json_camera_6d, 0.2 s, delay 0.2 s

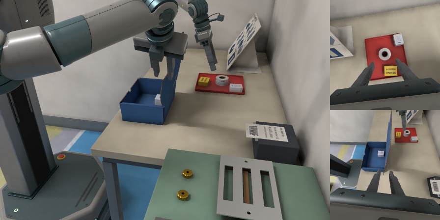R -4 -110 800, 5 42 91, 96 24 -16, 31. L 226 -210 1244, 33 85 40, -22 48 -85, 80. Base. Camera 1313, -1 -87 -50
{"right": {"position": [-0.004, -0.110, 0.800], "rotation": [0.288, -0.874, 0.390, 0.956, 0.241, -0.165], "gripper": 0.031}, "left": {"position": [0.226, -0.210, 1.244], "rotation": [0.917, -0.196, -0.348, -0.219, 0.481, -0.849], "gripper": 0.080}, "base": [0.000, 0.000, 0.000]}

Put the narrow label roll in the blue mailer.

{"right": {"position": [-0.003, -0.110, 0.799], "rotation": [0.288, -0.874, 0.390, 0.956, 0.241, -0.165], "gripper": 0.031}, "left": {"position": [0.246, -0.199, 1.243], "rotation": [0.914, -0.204, -0.352, -0.218, 0.483, -0.848], "gripper": 0.080}, "base": [0.000, 0.000, 0.000]}
